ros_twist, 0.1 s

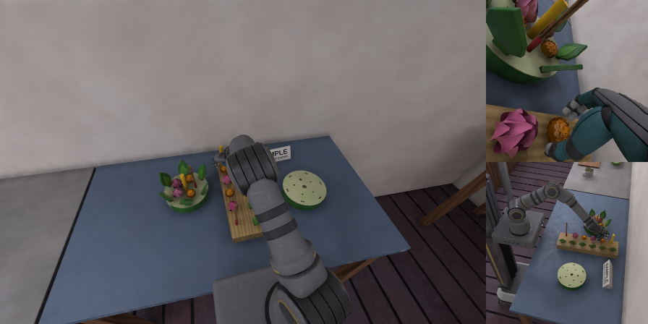R 614 89 63, 16 -13 -98, 64 76 0, 47, tips 13 9 105, 18 69 106, 4 69 105. Base. Camera 18 141 742, 66 -15 -74, -23 -97 0

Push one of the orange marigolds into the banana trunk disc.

twist: {linear: {x: 0.000, y: 0.000, z: 0.000}, angular: {x: 0.00, y: 0.00, z: 0.00}}
gripper: {position: 0.047}
thumb: {thumb_x: 0.000, thumb_y: 0.000, thumb_z: 0.000}
index: {index_x: 0.000, index_y: 0.000, index_z: 0.000}
middle: {middle_x: 0.000, middle_y: 0.000, middle_z: 0.000}
cmd_vel: {linear: {x: 0.000, y: 0.000}, angular: {z: 0.00}}
